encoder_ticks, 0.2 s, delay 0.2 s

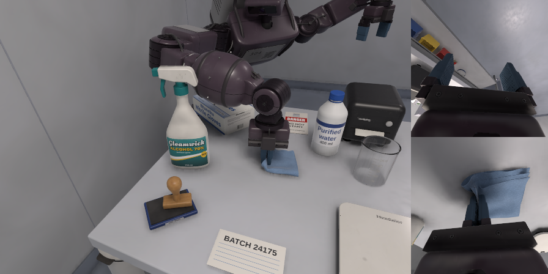R joints 132 79 -89 85 -82 80 -113, 839 -327 15, 0 0 -100, 54 84 0, 3. L joints 82 119 -11 133 -58 92 -126, 552 316 194, 0 0 -100, 0 100 0, 94. Torso joints 21. Camera 1266 -631 422, -80 26 -55, 35 93 -7
3551,2948,1034,3014,1116,2959,764,3,2985,3404,1925,3558,1389,3096,613,94,21

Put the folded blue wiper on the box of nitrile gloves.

3603,2942,1025,3002,1136,2998,764,5,2985,3404,1926,3558,1389,3096,613,94,21
